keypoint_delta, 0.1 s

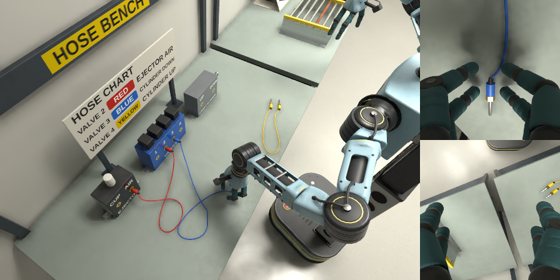R 540 598 955, 0 100 0, -78 0 -63, 112, tips 19 -66 131, 19 66 131, -19 66 131, -19 -66 131. L 81 888 387, -15 99 -8, -43 0 90, 27, tips 19 21 131, 19 -22 131, -19 -22 131, -19 22 131. Base. Camera 913, 1 82 57, 100 -1 0

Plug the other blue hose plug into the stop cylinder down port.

R500501500501499501501499501 L500510500502499496498500505t500499500i500503500m500503500r500498500
